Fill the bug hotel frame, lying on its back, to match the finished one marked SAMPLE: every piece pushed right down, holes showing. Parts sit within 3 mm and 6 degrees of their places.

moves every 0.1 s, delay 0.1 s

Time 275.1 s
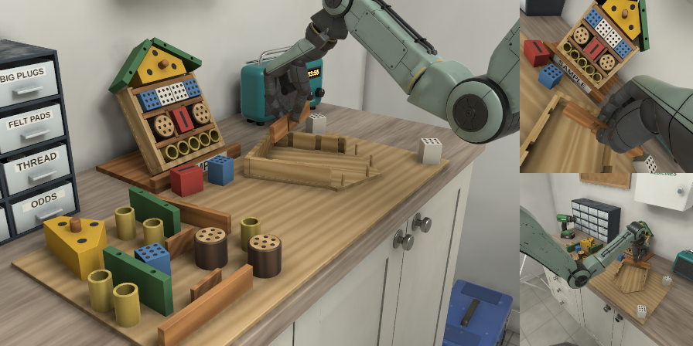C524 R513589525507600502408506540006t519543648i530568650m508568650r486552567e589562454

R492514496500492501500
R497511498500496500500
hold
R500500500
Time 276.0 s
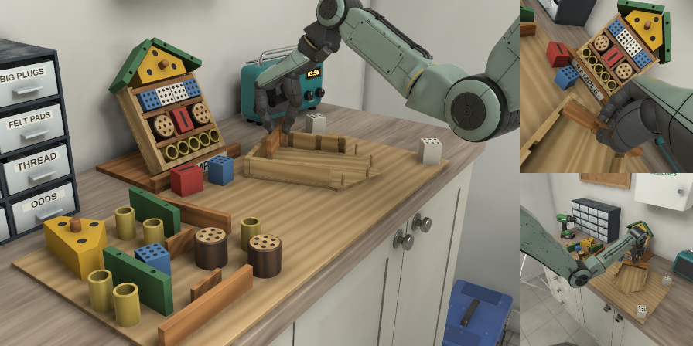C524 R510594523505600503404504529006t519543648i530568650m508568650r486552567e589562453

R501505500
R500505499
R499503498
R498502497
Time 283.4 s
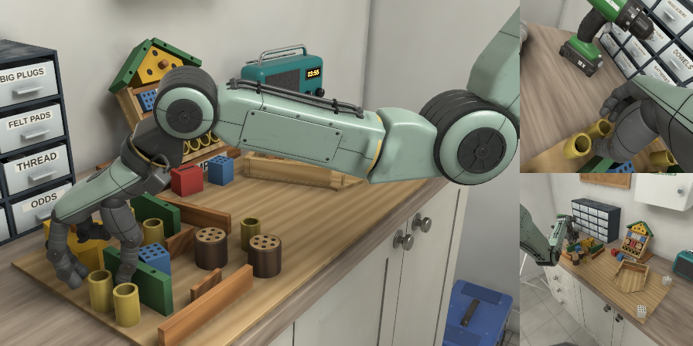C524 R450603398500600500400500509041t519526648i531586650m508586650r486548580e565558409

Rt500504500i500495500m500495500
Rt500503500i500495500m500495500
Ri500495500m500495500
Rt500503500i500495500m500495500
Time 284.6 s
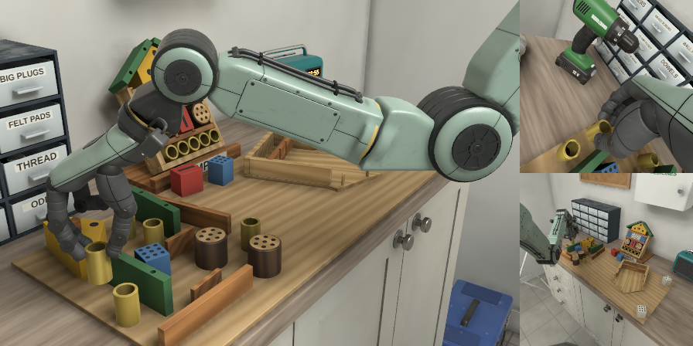C524 R451587399499600500400499509022t520534648i531575650m508576649r486548576e563557410

R521488542500502500500t501520495i498489497m499490496r500500497
R523496547500502500500t501520494i498490497r500501497
R524500548500502499500r500501497
R524501548500502499500r500501497
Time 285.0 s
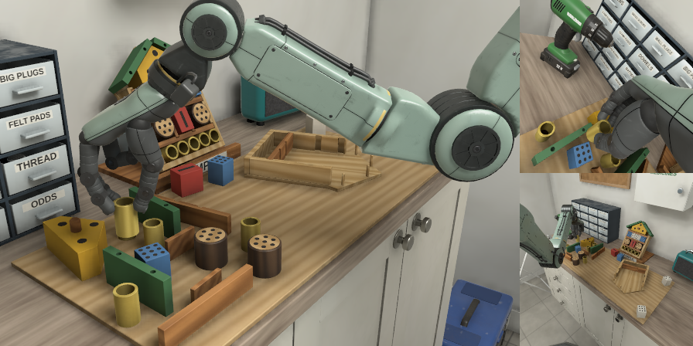C524 R458583415499600500401499511021t520535648i531574650m508575649r486549572e568560416

R523501547500503499500
R523501547500503499500r500501498
R523500548500503499500
R524500547500503500500
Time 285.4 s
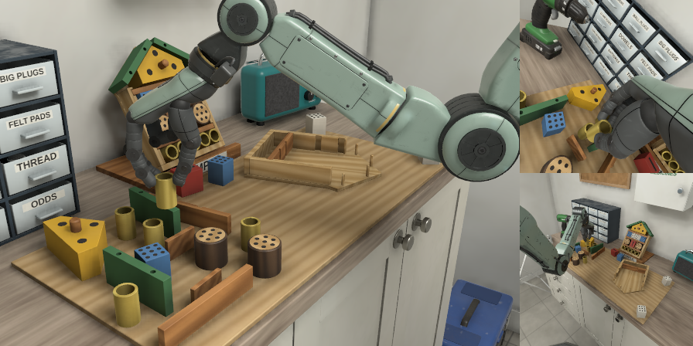C524 R468583436499600499401499515021t520535648i531574650m507576649r486550569e575563423

R523500547501503500500r500501499
R523500547501503499500
R523500547500503499500
R523500547500503500500
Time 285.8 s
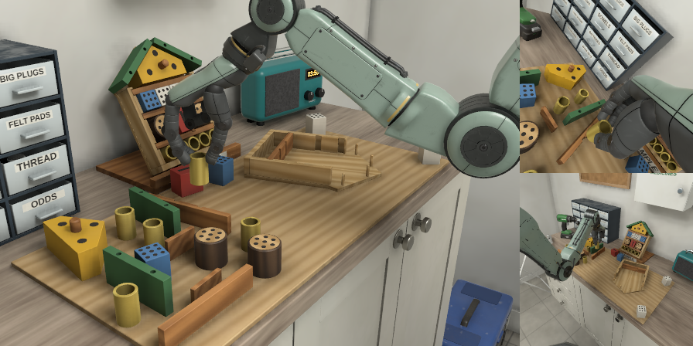C524 R477583458499600500402500520021t520535648i531574650m507576649r486551568e580565430

R523500547
R523500546501502499500
R523500547501503499500
R523500547500503500500
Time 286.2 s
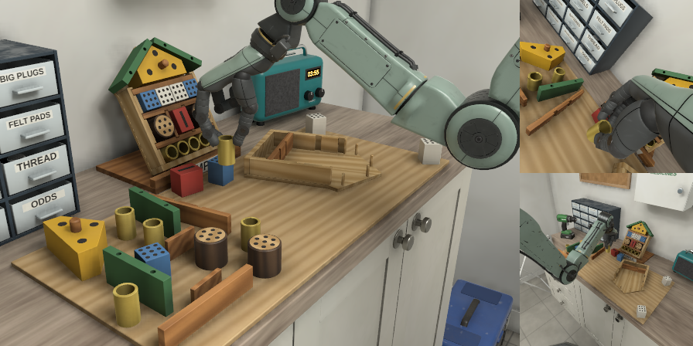C524 R487583479500600500403500523021t520535648i531574650m507576649r486551568e583565437

R523501546500503500500t500519494
R523503546
R520507540501502500500
R516512532
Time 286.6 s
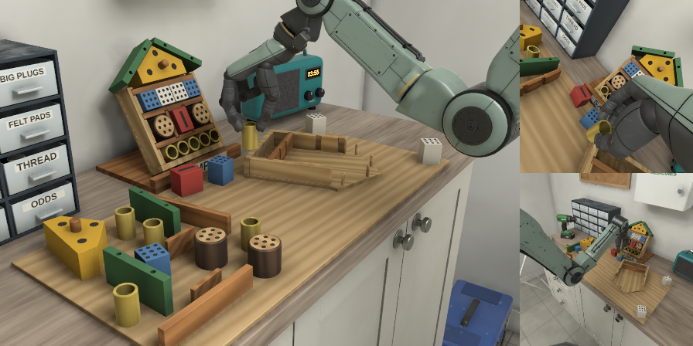C524 R498584503499600499404500527021t520535648i531574650m507576649r486551568e586563447

R510515520
R505515510
R502510503
hold
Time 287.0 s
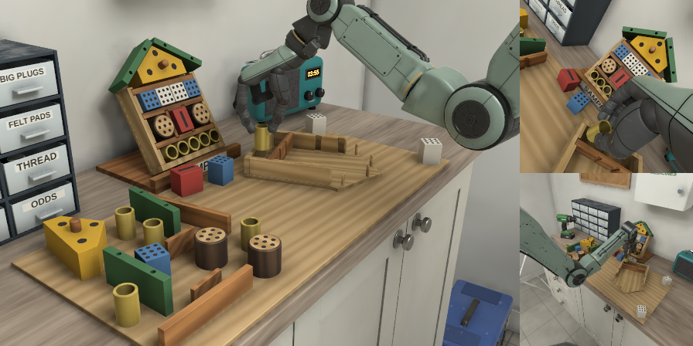C524 R501590510499600500404500528021t520535648i531574650m507576649r486551568e587563449

R500500500
hold
hold
R500501499
R499502499
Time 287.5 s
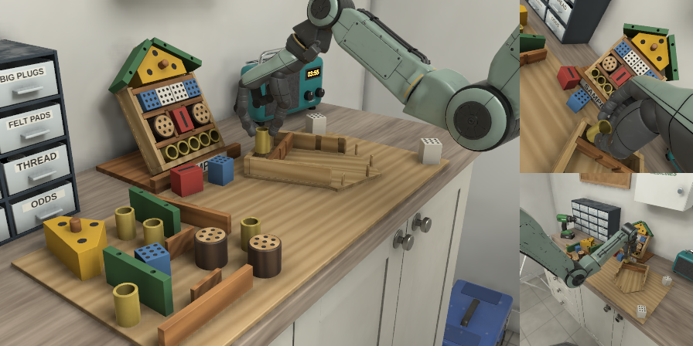C524 R501591510499600500404499528021t520535648i531574650m507576649r486551568e588563448

R499503499
R500504500
R500506500
R500506500
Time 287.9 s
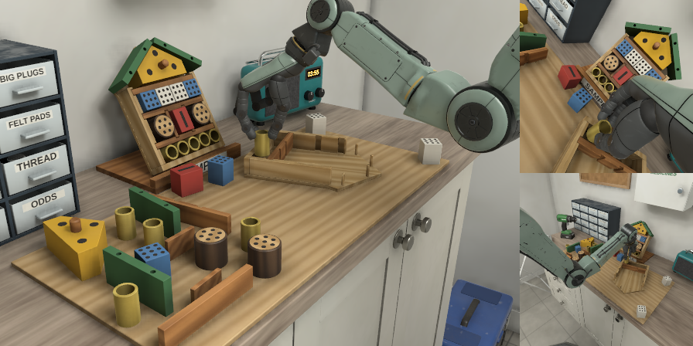C524 R501592510499600500404499528021t520535648i531574650m507576649r486551568e588563448

R500505499
R500505498
R500506498
R499506499
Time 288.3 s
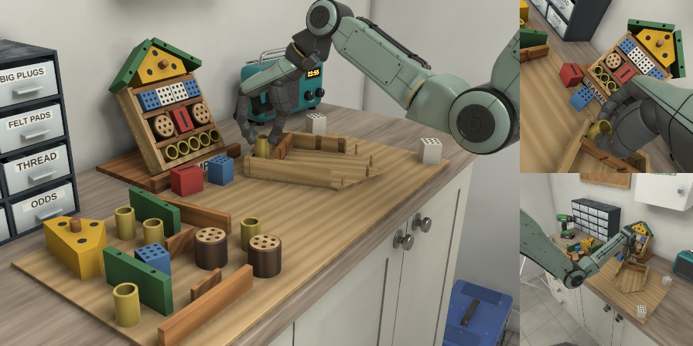C524 R501595510499600500404499528021t520535648i531574650m507576649r486551568e589564447

R499505500
R500505500
R501506499
R501506499
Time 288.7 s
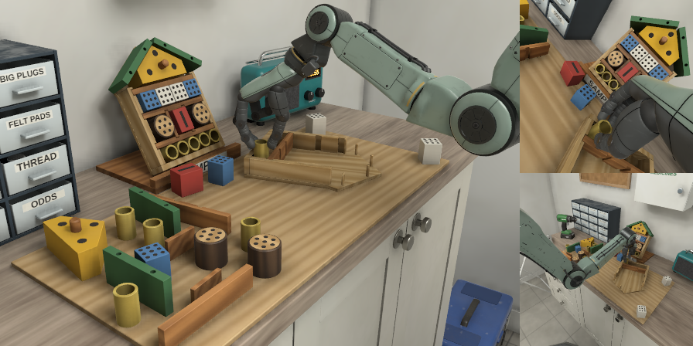C524 R501597510499600500404499528021t520535648i531574650m507576649r486551568e589564447

R500505500
R500505500
R500504500
hold
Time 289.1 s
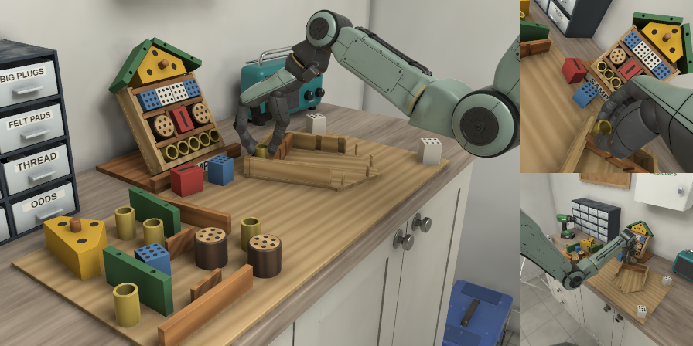C524 R501600509500600500404500528021t520535648i531574650m507576649r486551568e590565446

hold
Rt500518495
Rt500509498i499495499m500495499
Rt501500500i500501500m500499500
Rt500499500m500501500
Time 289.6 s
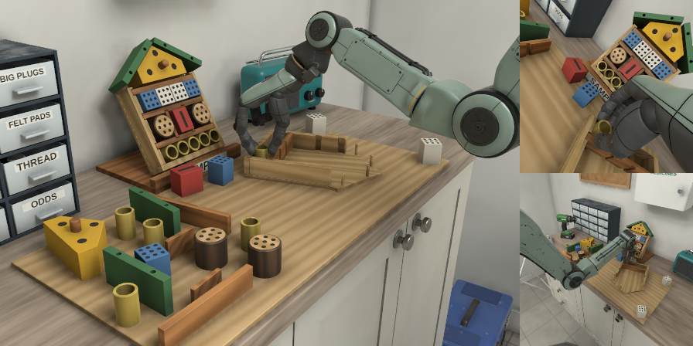C524 R501600509499600500404499528022t519534648i531575650m507576650r486551568e590565446

Ri500501500
R500500500t500500499i500501500m500501500
Rt500499500i500502500m500502500
Rt500495500i500506500m500506500r500499501
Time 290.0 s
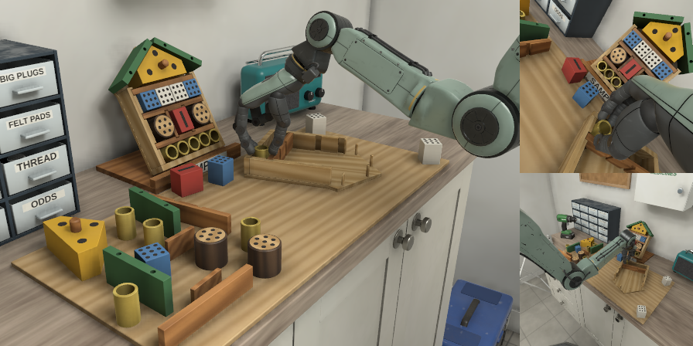C524 R501600510499600500404499528026t520532648i531577650m507578650r486551568e590565446

Ri500507500m500506500r500498506
Rr500497508
Rt500500501i500502500m501501500r500498508
R499494499t500498501i500503500m501503500r500500506
